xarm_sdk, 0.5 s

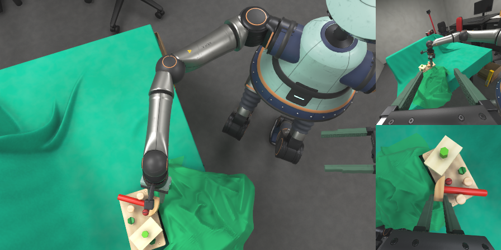R 638 -285 149, 32 8 -94, 19 -98 -2, 22. L 365 68 419, 36 -87 -34, -93 -29 -24, 80. Camera 646 -168 1137, -26 -13 -96, -43 90 0
right.set_servo_cartesian([638.2, -285.0, 148.6, -178.9, -19.1, 10.7])
right.set_gripper_position(233)
left.set_servo_cartesian([365.2, 68.3, 418.7, -144.6, -65.5, -105.4])
left.set_gripper_position(850)

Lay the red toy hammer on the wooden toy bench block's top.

right.set_servo_cartesian([635.2, -283.4, 135.6, -178.9, -19.1, 12.1])
right.set_gripper_position(0)
